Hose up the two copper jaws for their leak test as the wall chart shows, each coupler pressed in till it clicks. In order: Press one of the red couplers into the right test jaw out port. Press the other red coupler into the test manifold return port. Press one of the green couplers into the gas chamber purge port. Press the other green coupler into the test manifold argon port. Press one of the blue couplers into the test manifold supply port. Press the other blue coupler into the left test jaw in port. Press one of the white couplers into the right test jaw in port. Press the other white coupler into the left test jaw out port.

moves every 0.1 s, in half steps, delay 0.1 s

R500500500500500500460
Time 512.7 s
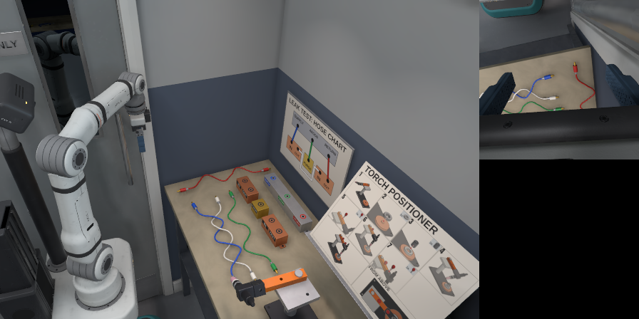C539 R418704526500600500471500596110e393652437

R508502497500504500460
R522504494502508501460
R539510494506516502460
R553516496509524504460
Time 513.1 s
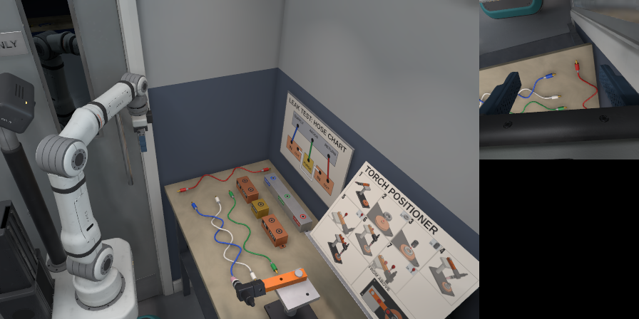C539 R421705525500600501475499597090e393652437

R562522501513532505460
R564524507517534505460
R562526512521534506460
R560528518521534506467
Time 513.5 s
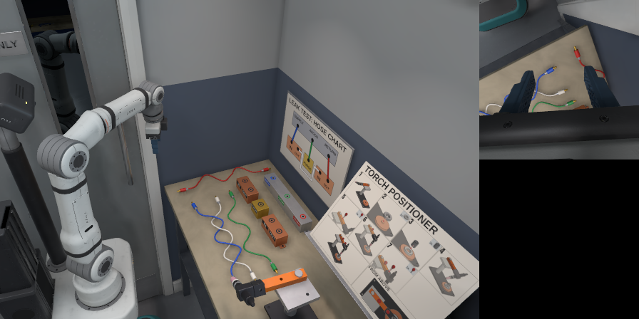C539 R434709526497599512497488599054e394652436

R561530520520534508500
R559530524520534508500
R557530523520534508500
R557530525522534509500
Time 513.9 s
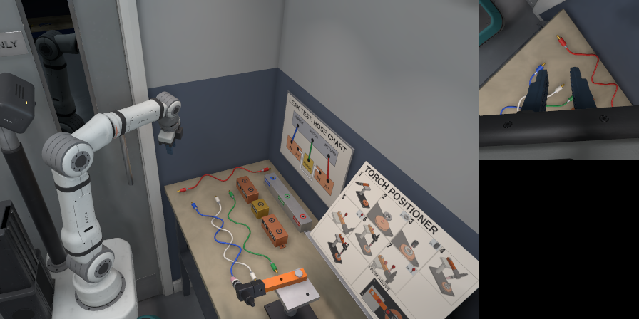C539 R446716531495596527523474594026e396652438

R559532526522534509500
R559530526520534508500
R556530527520532508500
R555530529522532509500
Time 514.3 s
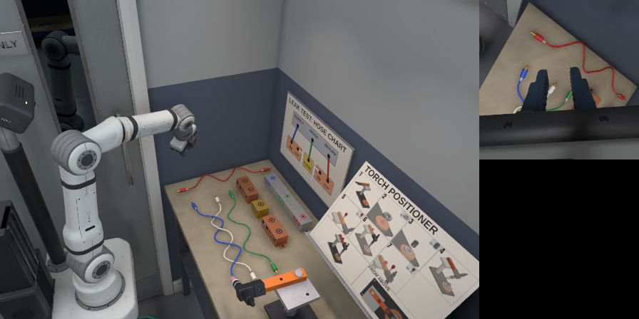C539 R458722536497591542546464581026e400653441

R556532527522534509500
R556532527520534508500
R553532528520534510500
R554530531520534510500
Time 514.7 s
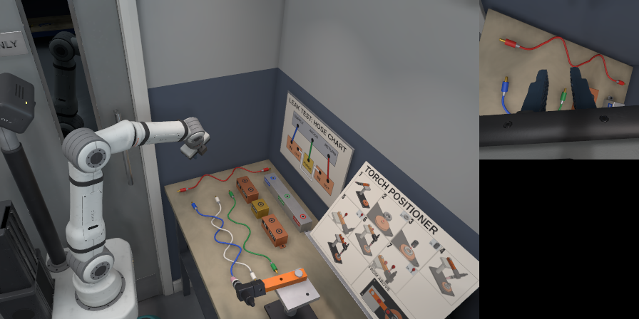C539 R468728541502584554564458564026e405654445

R554532531520534508500
R554532531519536508500
R555532529518536509500
R554530531518536509500
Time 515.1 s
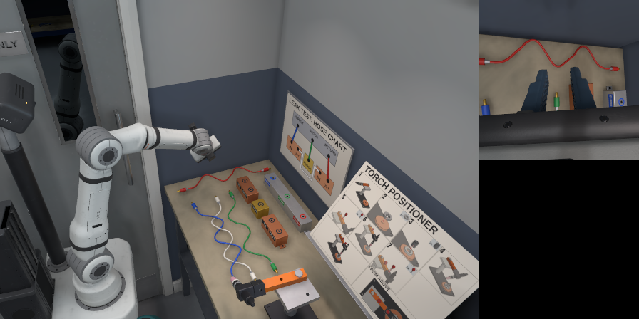C539 R481735549512576564582456536026e412656451

R554530531517536507500
R552530532517536507500
R554532533517536507500
R554532533515536506500
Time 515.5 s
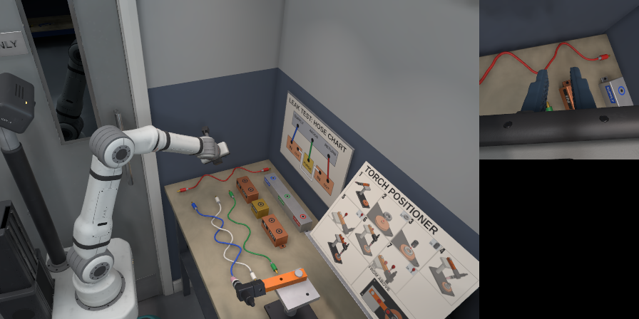C539 R492742555525569568591459509026e418659457

R552532532513538505500
R552530532513538505500
R551530534513538505500
R553530534513538505500
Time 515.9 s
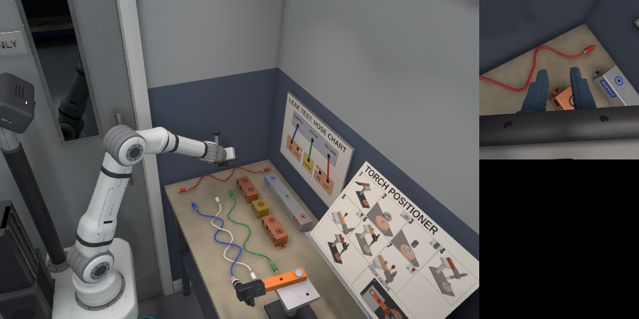C539 R504749562540564566591464480026e424663465

R552530532512538507500
R550528531512538507500
R549528533510538506500
R549528533510538506500
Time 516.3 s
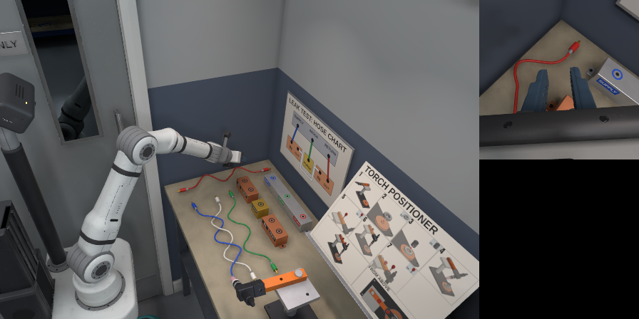C539 R514756569554561558583471453026e430670474

R548530530510538508500
R547530528509538510500
R544530529511538511500
R544530529511538511500
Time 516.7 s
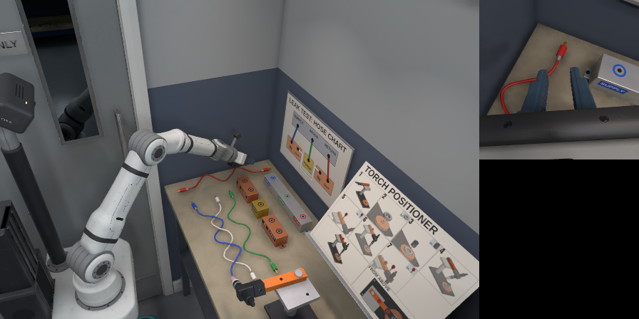C539 R524762575564562546569481430026e436679484

R543532526512536513500
R542534524512536513500
R539536522512532513500
R533538520510528513500
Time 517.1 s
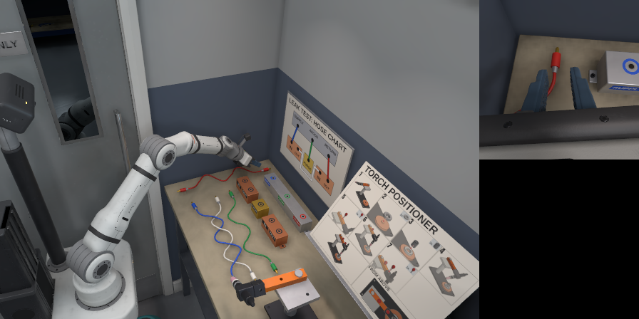C539 R533769581568565534549493413026e441691493

R524532514507520509500
R516522509504512506500
R507510505
hold
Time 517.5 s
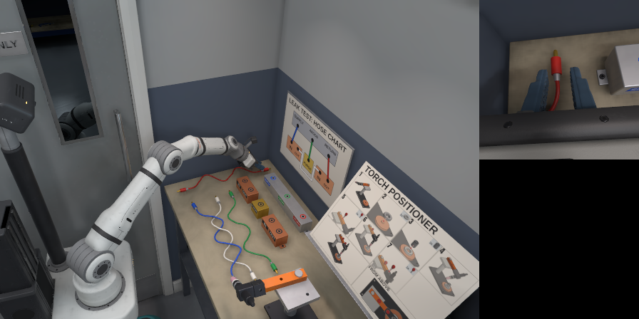C539 R538776583568568528538500408026e445701499

hold
hold
hold
R509506506
R519512512501500498500
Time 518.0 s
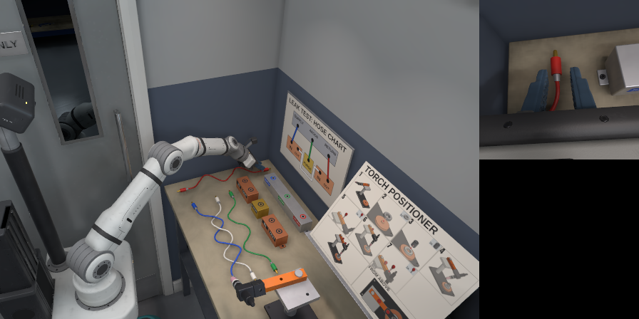C539 R538776584568568528538500408026e445701499

R528522516
R528522516501500498500
R520522510
R509520506
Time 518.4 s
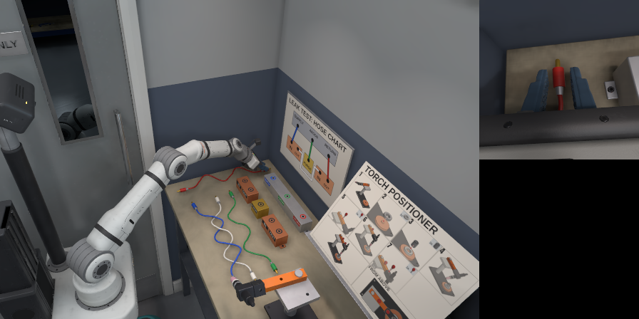C539 R543780587568567528538500408026e448708502

R501516503
R498512499
R498506499
hold
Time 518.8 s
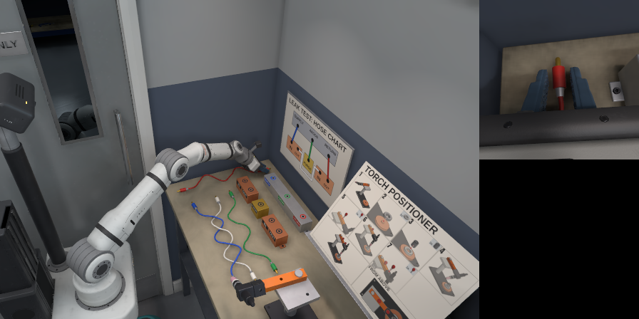C539 R544783587569567528538500408026e449711503

hold
R500500500500500500474
hold
R500500500
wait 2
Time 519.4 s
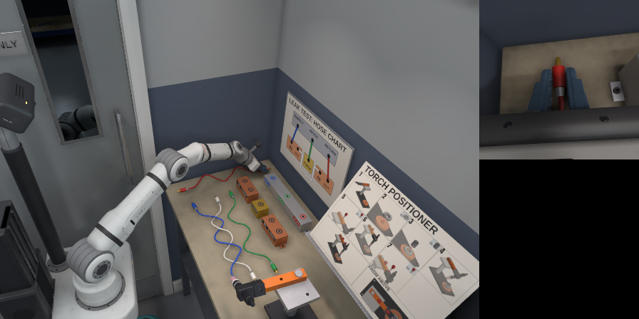C539 R544783587569567528538500408015e449712503

hold
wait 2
R500490494498498499500
R500478489497494497500
R501466481492486493500
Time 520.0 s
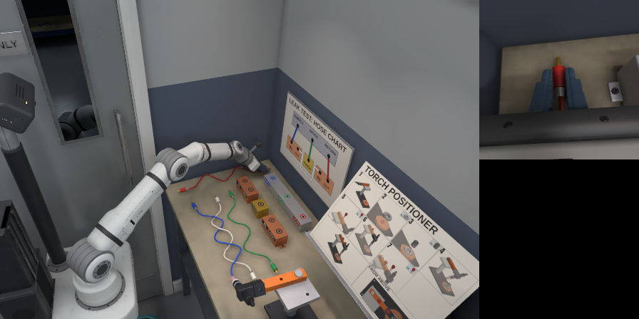C539 R544782587569567528539499408014e449711502

R501462477487478488500
R502464473484472487500
R503468471482470486500
R504472469480468485500
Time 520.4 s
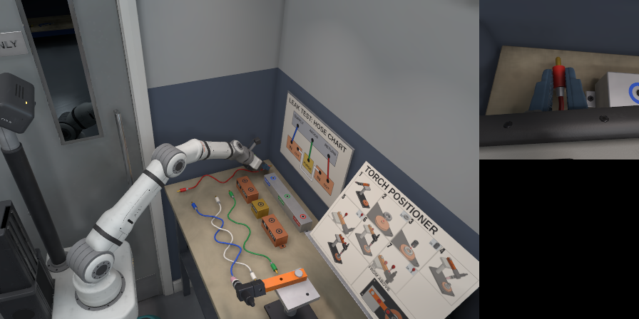C539 R544775582569564534553487416014e448703498

R501474470480468485500
R500474468480468485500
R500474468481468484500
R501474466481468484500
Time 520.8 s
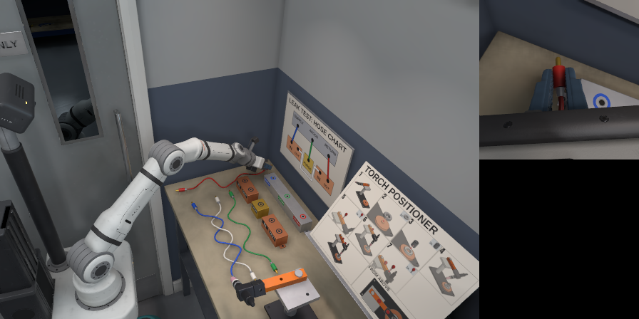C539 R545770575568562540568469434014e448695491

R503476467481470484500
R503478465481470484500
R502478464482470482500
R501478461481470482500
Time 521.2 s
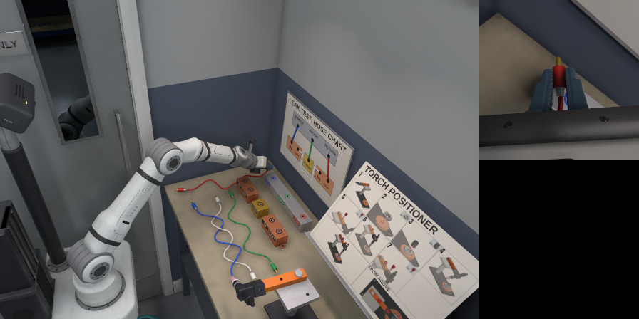C539 R545765568566559547575452455014e448688485

R500480463482470482500
R502480462480470481500
R501482461480470481500
R501482460480472481500
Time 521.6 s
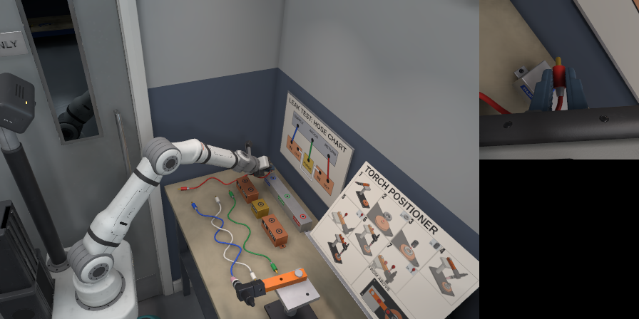C539 R546760560563557553575436480014e447683478

R499486459480472481500
R499486459480472479500
R499486461482470480500
R499486459482470480500
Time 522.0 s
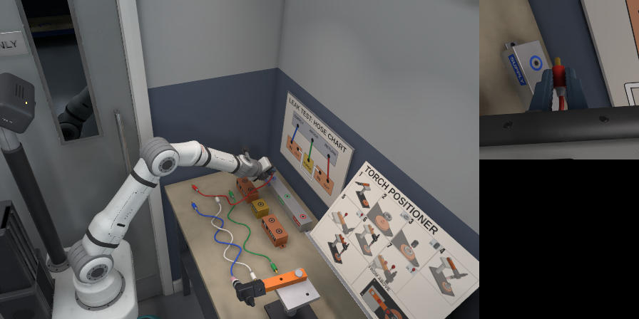C539 R546757552560556557566425504014e446678472

R501488460480472479500
R501488460479472478500
R499490459479472478500
R500492457480472479500
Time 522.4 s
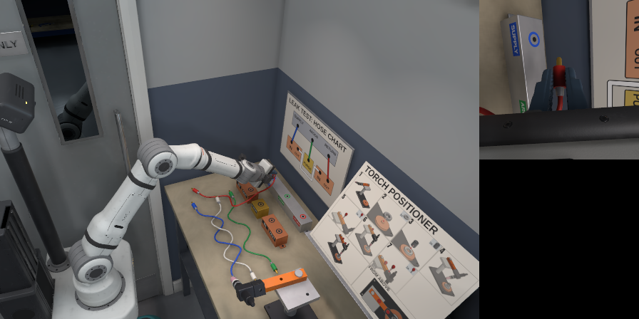C539 R546754544556555561550418528014e446675466

R501490455480474479500
R500492457480474479500
R500494457480472479500
R502494458480472479500
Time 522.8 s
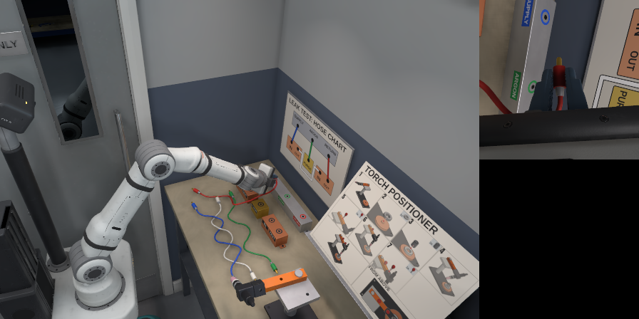C539 R546753535553556564530417547014e446673460

R503496456479472478500
R501498455479474478500
R500498457479474478500
R500498457480472479500
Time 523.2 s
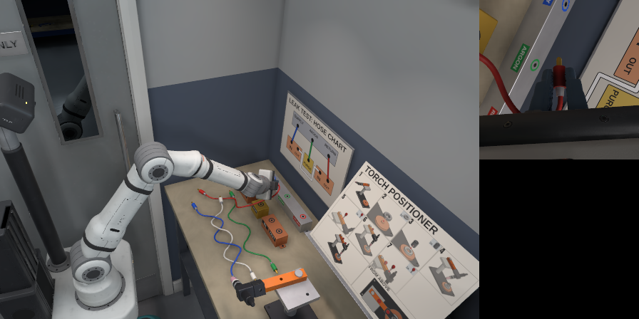C539 R547752525549557566506423563014e446671455

R501498455480472479500
R501500455480474479500
R501500455479474478500
R500504457479472478500
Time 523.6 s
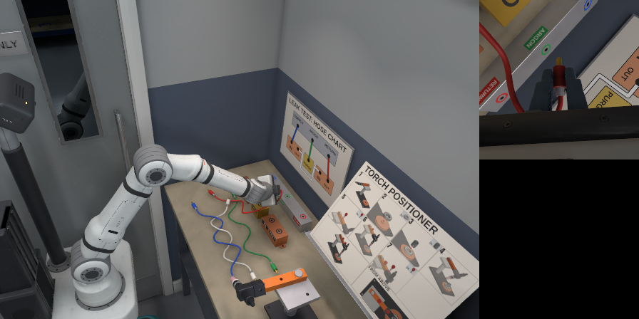C539 R547752516545559567481433572014e446670451

R503504456479472478500
R500504457480472479500
R500504457480472479500
R500506457480472479500
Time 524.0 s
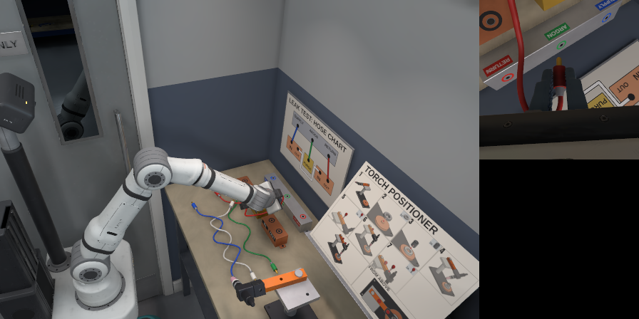C539 R548753507541562566456449574014e446669447

R503508456478472480500
R502510458478472480500
R500510457480472481500
R500510457480472481500
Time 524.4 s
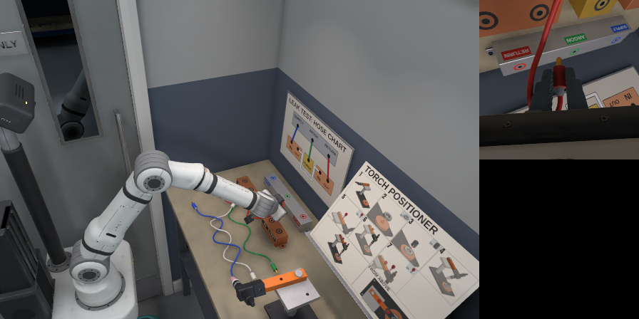C539 R548755498537566565435469569014e448670443

R502512458480472481500
R501514460480470481500
R501516461480470481500
R502518464483472484500
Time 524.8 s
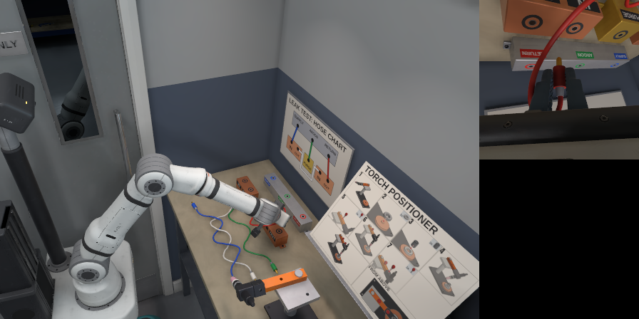C539 R548758489533571563419488557014e449670440

R500522468483476489500
R501520477488484493500
R499514487
R500508494498498499500
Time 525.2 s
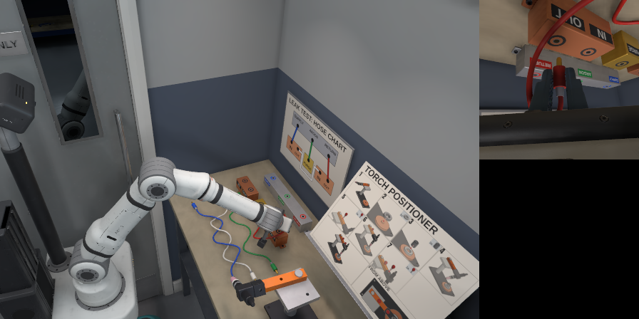C539 R549762484530574560411500545014e451672438

hold
hold
hold
hold
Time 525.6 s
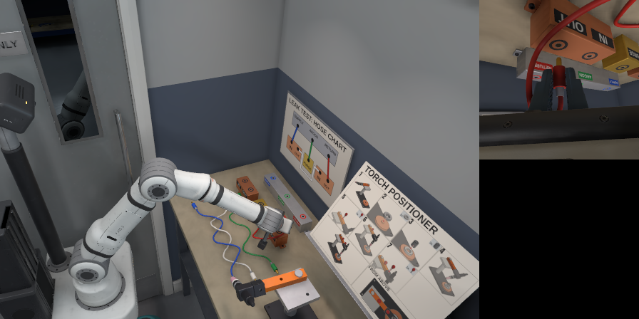C539 R549763483530574560410500544014e452672438

R497508501496500498500
R497516501492500499500
R497520501492500499500
R498520499
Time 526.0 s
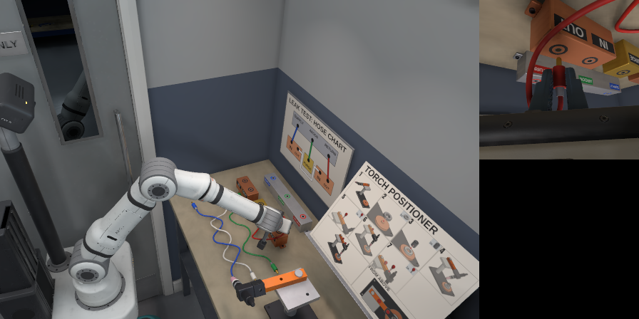C539 R548765483530576557410502544014e452672439

R498520499498500499500
R500520500
R499522502
R498528499
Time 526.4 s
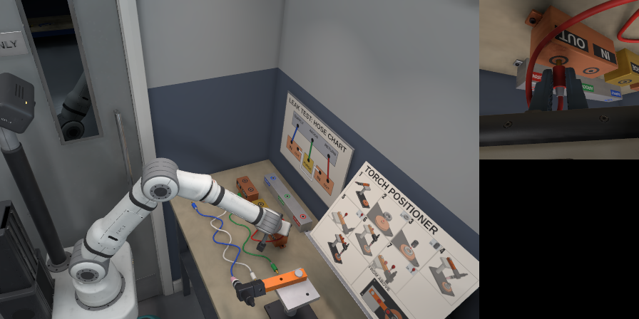C539 R548768483531577556411503544014e453673439

R500532500
R500532500
R500532500
R500522500
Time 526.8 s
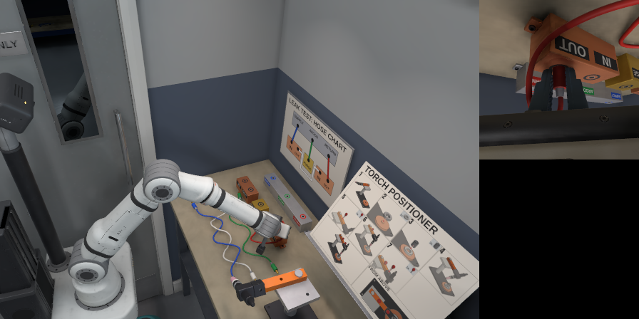C539 R548771483531576557411503545015e455674439

R500514500
R500504500
R500500500
R500496500
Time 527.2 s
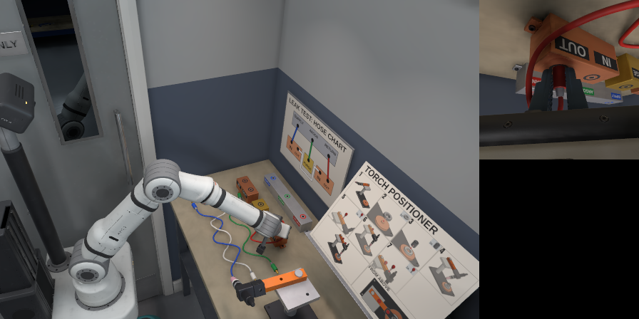C539 R548771483531576557410503544014e454674439

hold
hold
R498496499500500500511
hold
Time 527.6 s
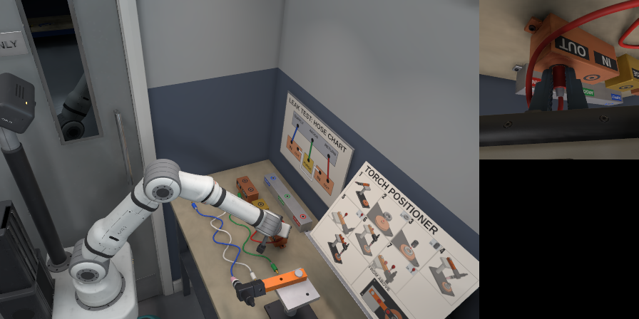C539 R548771483530577556410503544014e454674440

hold
hold
R501498498
R495492491
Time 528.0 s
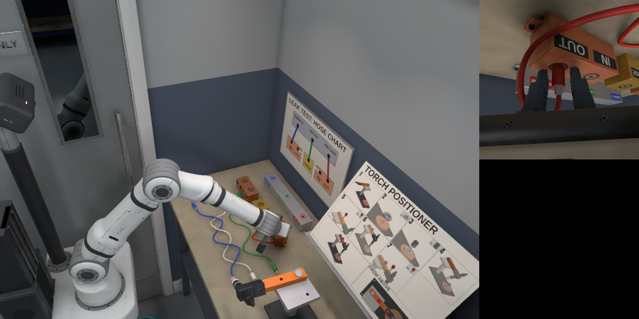C539 R548770483530577556410503544025e454674439

R489482480
R479472472500506504500
R473466470503512510500
R470470479504520517500
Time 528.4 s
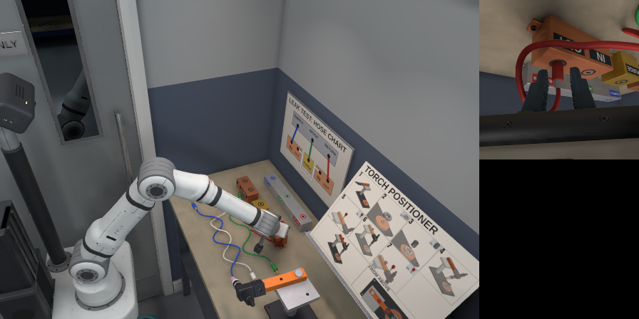C539 R545766479530577555412501547025e451671438

R469474492504526521500
R468480504505530524500
R468484509507530525500
R470486511507530525500
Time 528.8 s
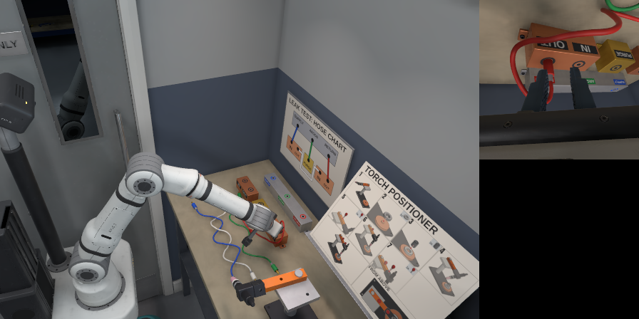C539 R539761478529580553423487563025e444667437

R470488516505530524500
R468488520505530524500
R468490520507530526500
R470490520507530526500
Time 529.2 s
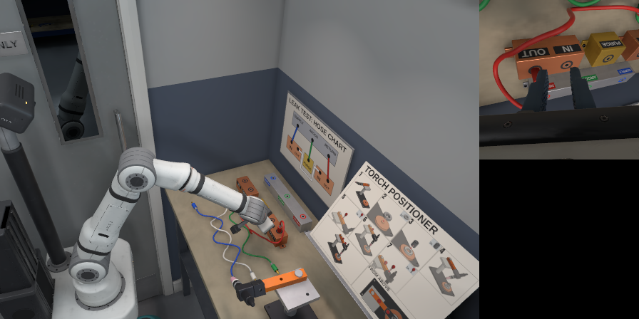C539 R532759481526582550442472577025e439664438

R471494523505530524500
R472494526505530524500
R472496526505530524500
R474498526505530524500
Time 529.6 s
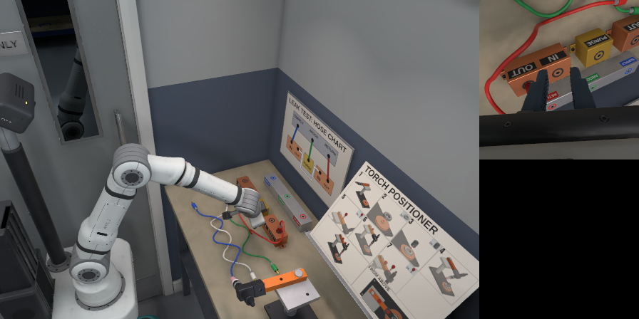C539 R526757486522585548467460585025e435662440

R476500527505530524500
R477500530505530524500
R477500530505532524500
R479502530505532524500
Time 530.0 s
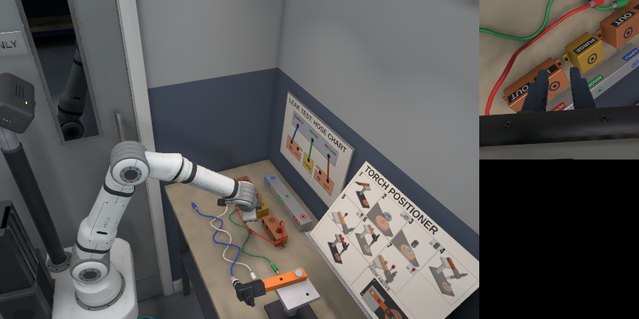C539 R521757491518586547494453588025e433661442

R481504531505530524500
R483508532505530524500
R485508531503530525500
R485508531503530525500
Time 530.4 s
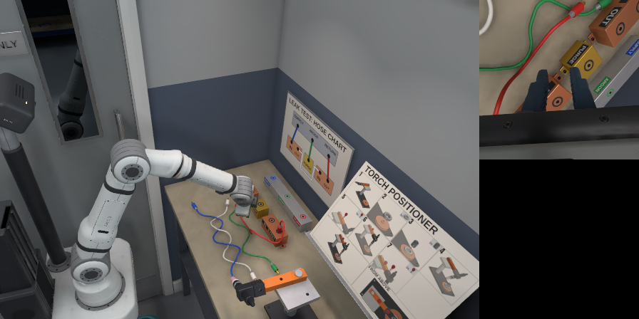C539 R517759498513588546522452585025e433662445

R487510532504532523500
R487512532504532523500
R490512530504532523500
R492512529504532523500
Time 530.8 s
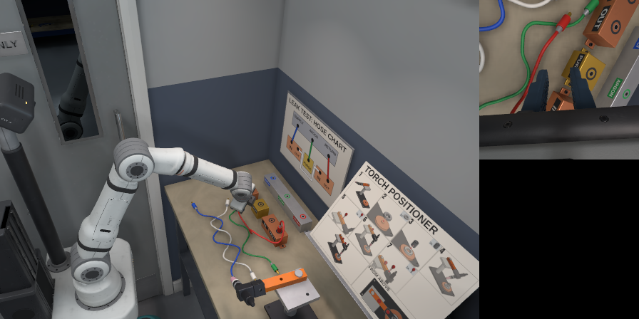C539 R515761504508589545548456576025e434663448

R490514530503530525500
R490514530501530524500
R492514529502532522500
R493516527502532522500
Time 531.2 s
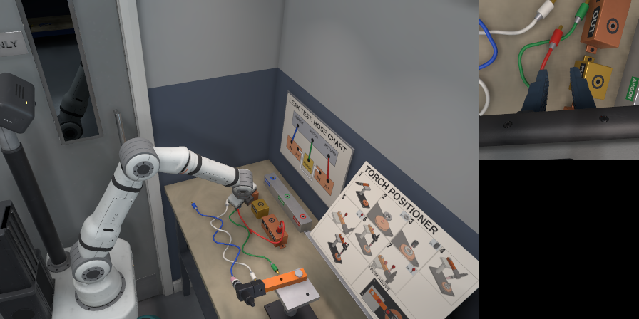C539 R513764511503589545571466562025e437665451

R493518527501530524500
R496518526501530524500
R494518526501532524500
R493518523501532524500
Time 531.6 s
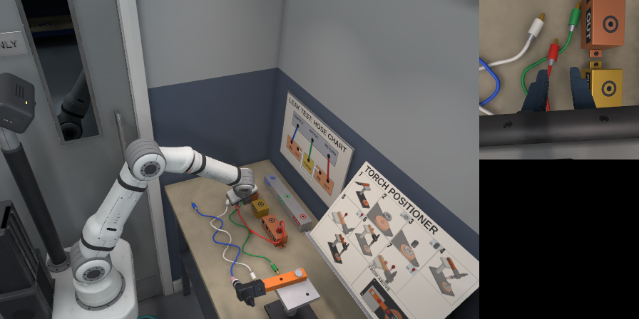C539 R512767516498589545588480544025e441668454

R494520521499530523500
R496524520500526522500
R497526518499522519500
R497522514499514513500
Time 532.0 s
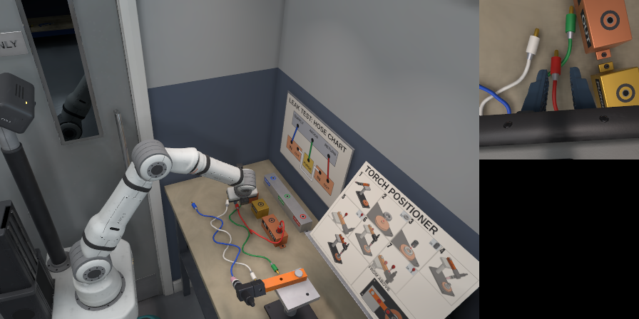C539 R510772521493589546597495524025e444671458

R499514508500508506500
R498508504
hold
hold
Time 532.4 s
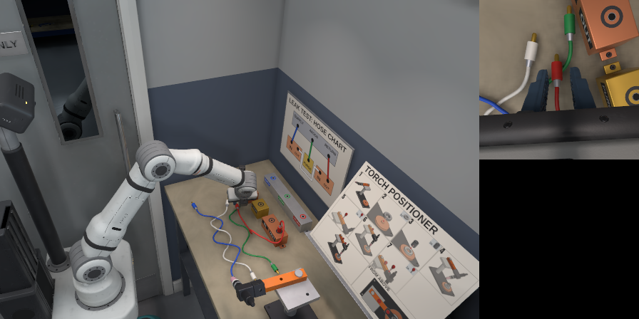C539 R510775522491588546598500519025e446673459

hold
R497512507492504499500
R493524512484508498500
R493530512484508498500
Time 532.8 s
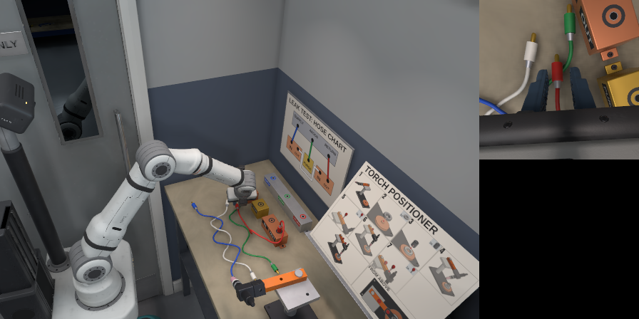C539 R510777523493590543599500517025e446673460

R497528503490506498500
R500524496
R500518496498500499500
R500510496
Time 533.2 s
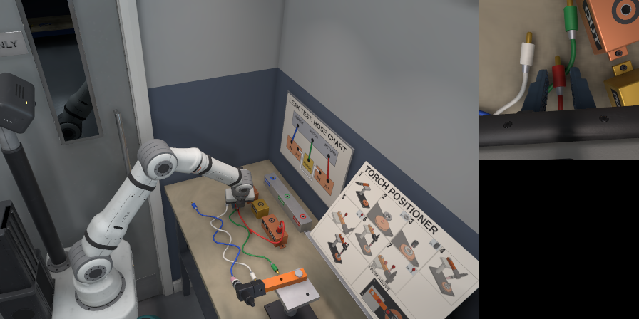C539 R509782524495593537599500514025e447674463

hold
hold
R500498500500500500474
hold
R500500500
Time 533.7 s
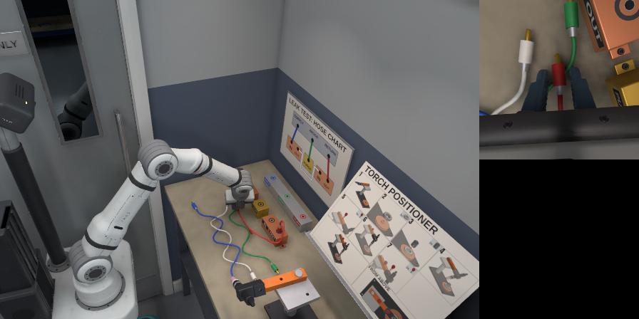C539 R509783523495593537599500514025e447675463

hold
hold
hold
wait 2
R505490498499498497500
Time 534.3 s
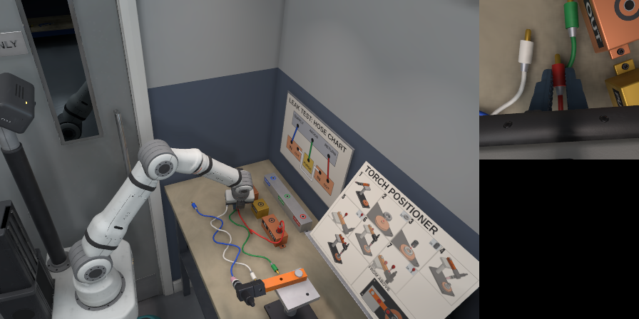C539 R509783523495593537599500514014e447675463

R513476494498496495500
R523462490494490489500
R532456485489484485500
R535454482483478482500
